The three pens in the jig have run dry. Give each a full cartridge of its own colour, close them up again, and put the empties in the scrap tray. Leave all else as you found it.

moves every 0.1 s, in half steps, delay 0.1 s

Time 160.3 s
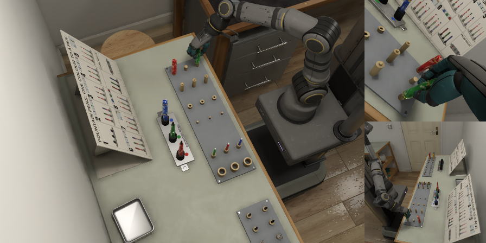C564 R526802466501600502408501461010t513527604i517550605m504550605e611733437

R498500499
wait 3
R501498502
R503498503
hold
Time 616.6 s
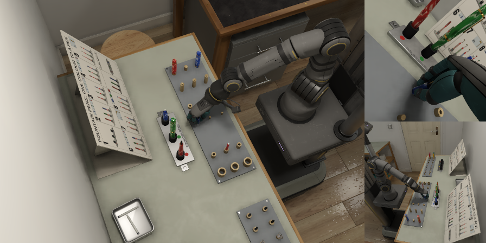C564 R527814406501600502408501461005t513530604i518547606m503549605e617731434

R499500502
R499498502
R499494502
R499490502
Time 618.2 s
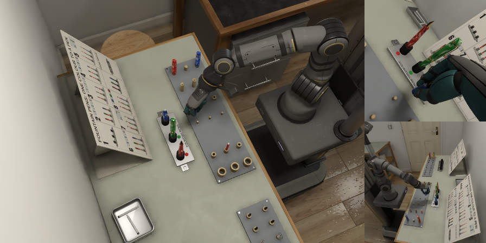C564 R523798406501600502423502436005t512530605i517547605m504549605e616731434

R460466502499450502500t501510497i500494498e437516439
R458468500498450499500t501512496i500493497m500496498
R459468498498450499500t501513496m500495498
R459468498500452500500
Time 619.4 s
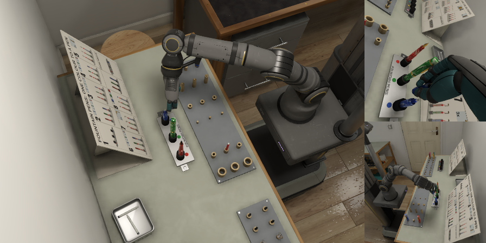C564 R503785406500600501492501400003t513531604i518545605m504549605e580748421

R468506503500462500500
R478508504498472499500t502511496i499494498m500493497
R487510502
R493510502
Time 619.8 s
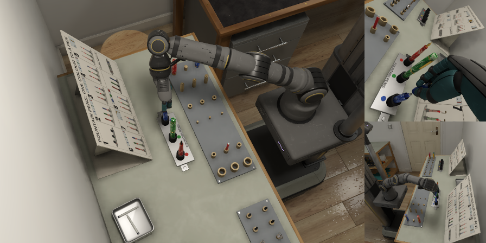C564 R498786406500600502512502401003t513532604i518545605m503549605e567762427

hold
hold
hold
hold
R500500500
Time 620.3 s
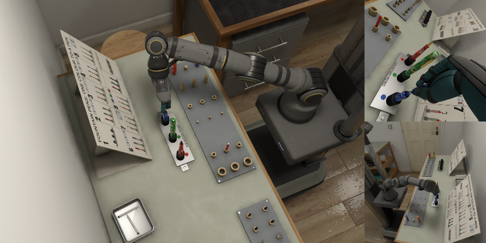C564 R498788407500600501514501401002t514532604i518545605m503548605e565766429

R502502501
R502506501t499510496
R501508498
R501510498
R501510498
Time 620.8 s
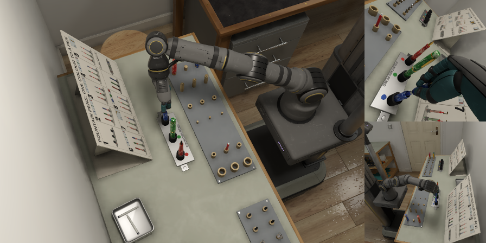C564 R498788407500600501514501401002t513532604i518545605m503548605e566764428

R502512501
R500512500
R499512502
R499512502
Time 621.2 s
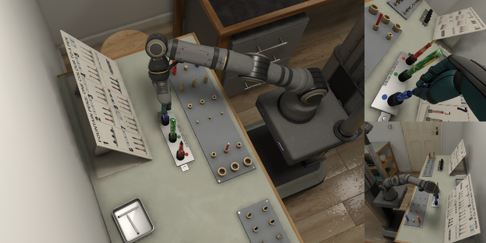C564 R498790406500600501514501401002t513532604i518545605m503548605e567763427

R500514500
R500514500
R500512500
hold
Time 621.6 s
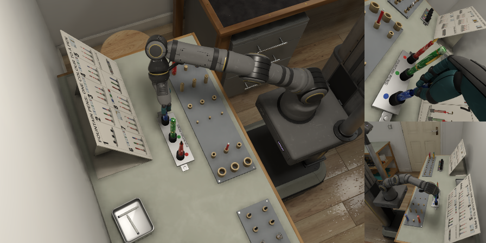C564 R498793406500600501514501401002t513532604i518545605m503548605e567762426

hold
R500500500
hold
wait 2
R502502501i499495498m501493496
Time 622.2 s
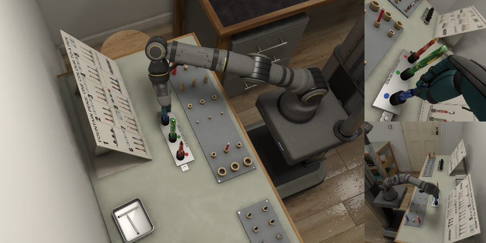C564 R498793406500600501514501401002t513532604i518545605m503548605e567762426

R502504501
R502504501
R500504500
R499506502
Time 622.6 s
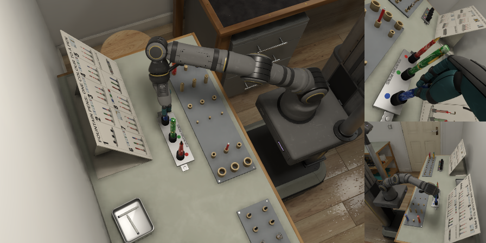C564 R498794406500600501514501401003t513531604i518545605m503548605e568761425

hold
R500498500
R498498499
hold
Rt498511496i500496499
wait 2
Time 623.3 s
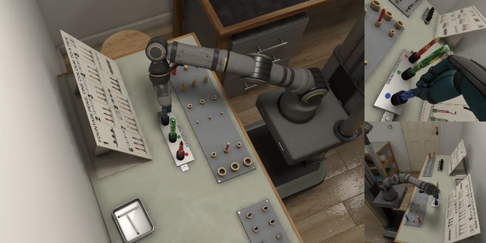C564 R498794406500600501514501401003t514531604i518545605m503548604e568761425

R498500499
R498502499500502500500
R498502499500514500500
R498502499500532500500
R498502499502556501500
R498502499502578501500
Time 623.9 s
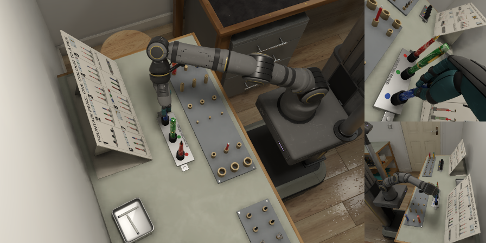C564 R498794406500600501508501400003t513531604i518544605m503548604e570759424

R498502499502592501500
R498502499499598502500
R498502499499600502500
R498502501500602500500e584452471
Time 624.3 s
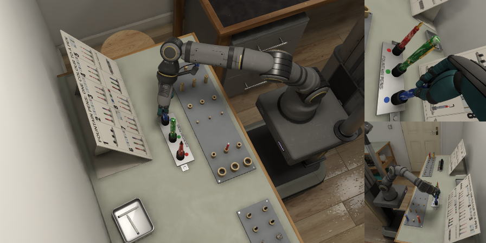C564 R498794406500600502464502407003t513531604i518544605m503548604e581747419

R498502501500602500500
R498502501500600500500
R497502503500600500500
R497502503500600500500e549498448
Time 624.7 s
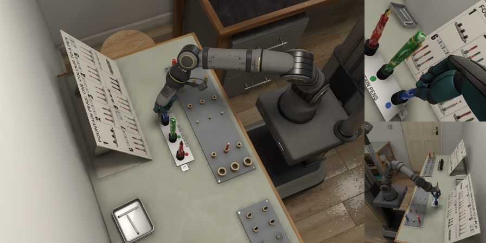C564 R499795406501600502421502439003t513531604i518544605m503548604e594740415

R497502503502600501500
R497502503502600501500
R497502503502600501500
R497500503501600502500
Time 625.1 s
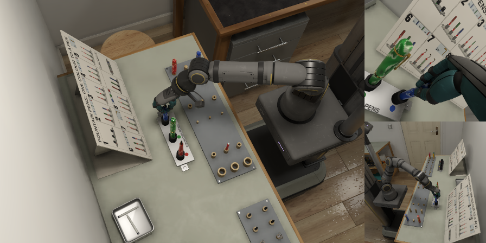C564 R498795405502600501401502489003t513531604i518544605m503549604e601741406

R496500505502602501500
R496500505502602501500e473590412
R498502506502602501500
R498502506504602501500
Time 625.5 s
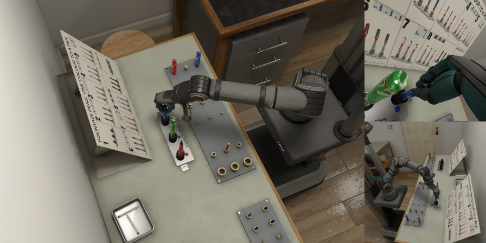C564 R498794405502600500409502542003t513531604i518544605m503549604e600751391

R500500506502602499500
R500500506502600499500
R503500505502586499500
R503500505502568499500
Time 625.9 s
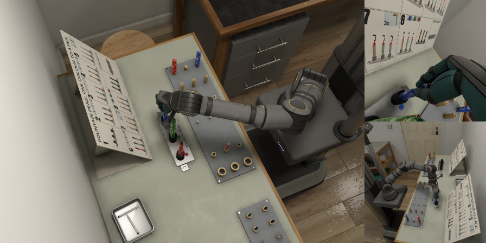C564 R497794405501600499444501583003t513531604i518544605m503549605e591764386

R503496503501544498500
R503494503
R503494503
R503494503
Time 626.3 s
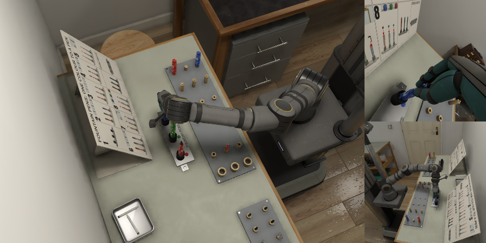C564 R497794405501600500471500596003t513531604i518544605m503549605e583768389

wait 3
R503496503t500506498i499498499m500496498
R504498501t501500500i500499500m500499500
Rt500499500i500501500m500501500
R504500501501498498500t500499500i500501500m500502500
R504502501501482498500t499498500i500502500m500502500
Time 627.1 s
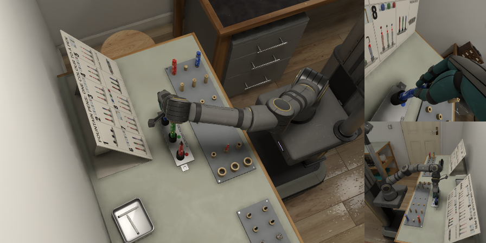C564 R497794405501600500472500596005t513530604i518546606m503550605e583769389

R504502501501460498500t499497500i500502500m500503500
R504502501499430498500t500493500i500510499m500506500e568466470
R504500501499404498500t500495500i500511499m500504500
R503500503500388500500i499509499
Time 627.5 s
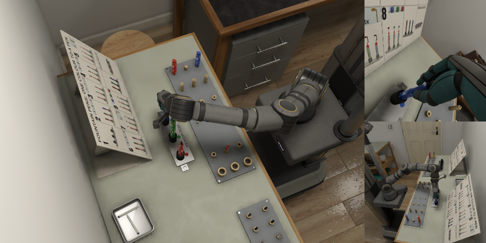C564 R498794405501600500456501590013t512526604i519550605m503554605e588766387

R503502503500380500500i499502500
R503504505500378500500t500499500
R501504504500376500500i500498501
R499502502500376500500e515410615
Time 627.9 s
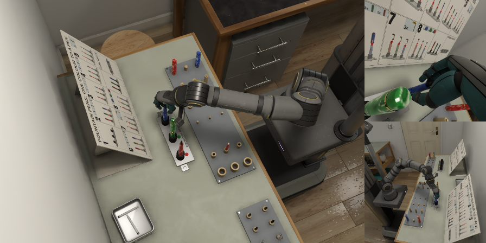C564 R498794406502600500412502548021t513523604i518557605m503556605e600753389

R500500500499376502500
R500496500499376502500
R499492502497376503500e458478590
R498490501497376503500
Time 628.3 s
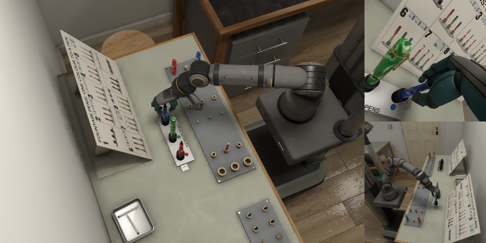C564 R499796406503600502402503483021t513523604i518556606m503556605e600741407

R498492501497374503500
R496494501498374501500
R497498503496374499500
R499500504496374499500
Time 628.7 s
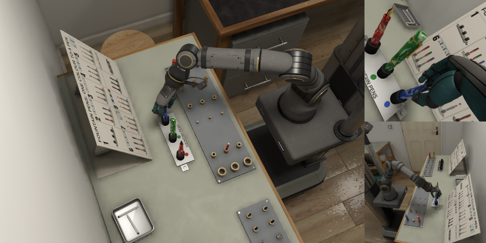C564 R498794406500600503434502425021t513523604i518556606m503556605e590742416

R501502504497378497500
R503502505497394497500
R503502505497414497500
R503502505499446498500
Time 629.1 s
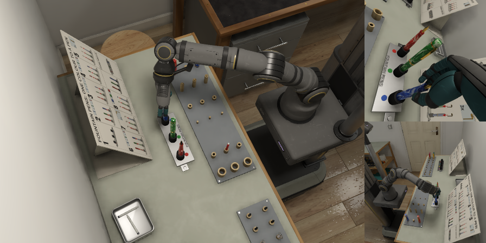C564 R497794406499600502493502400021t513523604i518556606m503556605e574754423

R503502505499470498500
hold
hold
hold
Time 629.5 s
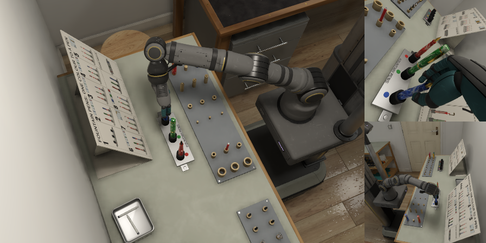C564 R498794406499600501517501401021t513523604i518556606m503556605e566763427

hold
Rt500503500i500496500m500497500
R500500500t500505500i500494500m500495500
Ri500494500m500495500
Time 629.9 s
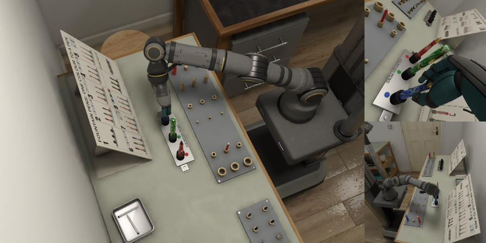C564 R498794406500600501518501402018t513524604i518554606m503554605e566764427

Rt500505500i500494500m500495500
Rt500504500i500494500m500495500
Ri500493500m500495500
Rt500499500i500498499m500495500
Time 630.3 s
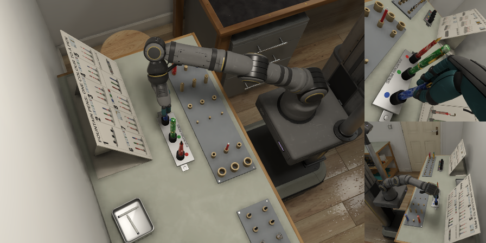C564 R498794406500600501518501402007t513528605i518548606m503548605e566764427

Ri500499499m500494500
Rt501507498i499492497m500499499
Rt501514496i499491496m501499498
Rt502518494i499489495m501498497
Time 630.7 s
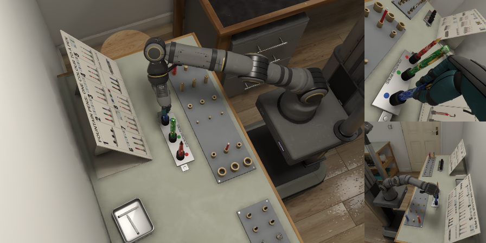C564 R498794406500600501518501402005t513527605i518545606m503545606e566763427

Ri499490496
hold
R498500501500504500500t502515495
R498500501500516500500
R496500501500534500500
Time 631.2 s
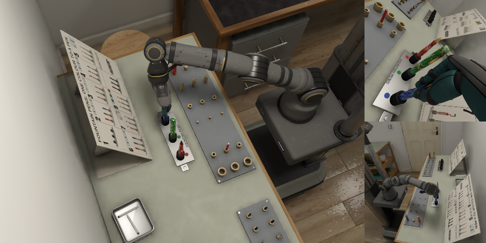C564 R498794406500600501517501401004t512528605i518544606m504546605e566763427

R496500501501558502500e557432465
R497500503501578502500
R499500504501592502500
R499500504500600500500
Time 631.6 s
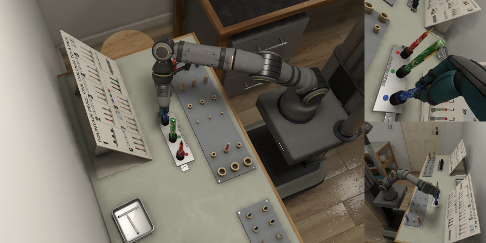C564 R498794406500600501487501401004t512528605i518544606m504546604e573755423

R499500504500602500500
R499500504500602500500e587446470
R499500502499602502500
R499500504499602502500t504516495i499493497
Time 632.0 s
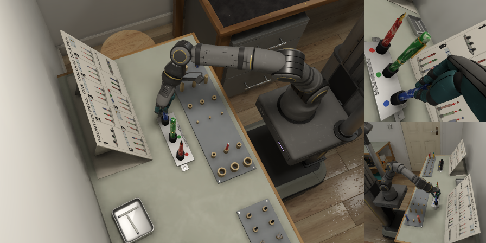C564 R498794406501600502437502423004t511528604i518543606m504547605e587744418

R499502504499602502500
R501502504502602501500
R499502504502602501500t506515495m500494498e543510434
R499502504502600501500
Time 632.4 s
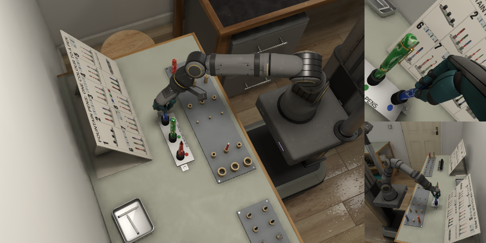C564 R498794406502600501405502468003t511530604i518542605m504548605e598739413

R499500504502600501500
R499500504501602502500
R501500504502602501500
R501500504502602501500
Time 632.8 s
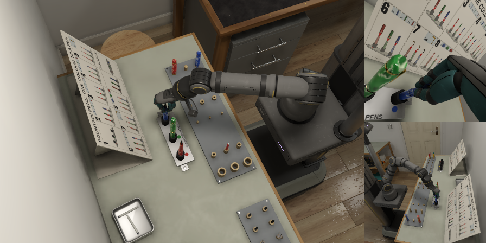C564 R498794405502600500402502521002t513530604i518542605m503547605e602744399

R501500504502602501500e462590428
R501500502502602501500
R501500502502604501500
R503502503502600499500
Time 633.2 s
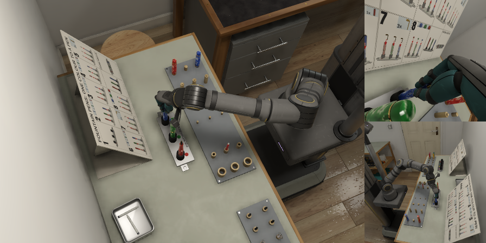C564 R498794405501600500428501569002t514530604i518542605m503547605e597757387

R503502503501588498500
R504502501501570498500
R504500501501544498500t502514495m501493497
R504500501501524498500
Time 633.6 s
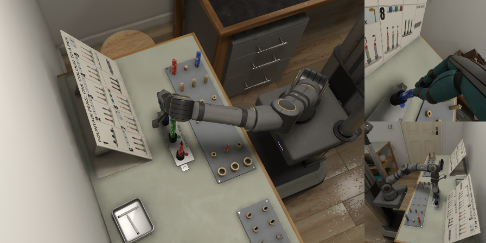C564 R497794405501600500466500594001t515531604i518542605m503547606e586767388

Rt499513495i499495497m501493496
hold
hold
R504500499
R502498501500500500500
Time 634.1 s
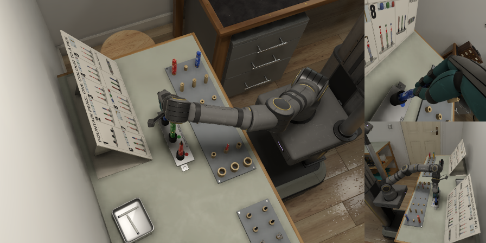C564 R497794405501600500473500596001t515531604i518542605m504547605e582768390

hold
hold
Rt498513495i499496498m500492496
R501498502500500500500
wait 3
Rt498512495
R502498501t499506498i500498499m500496498
Rt501500500i500501500m500501500
Rt500499500
Rt500499500i500503501m500502500
Rt500499500i500503501m500502500
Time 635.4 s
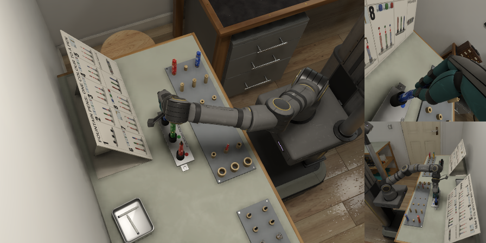C564 R497794406500600501474499597003t515529605i518541605m503548605e582769390

Rt500497500i500505501m500503500
Rt499492500i500515500m500508500
Ri500518498m500506500
Rt499497500i499516496
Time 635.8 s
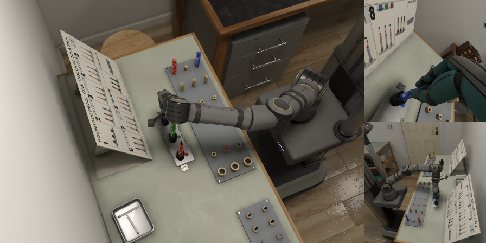C564 R497794405500600501474499596012t514525605i518547607m503552605e582768390

Rt499500500i500505499
Ri500498501
hold
hold
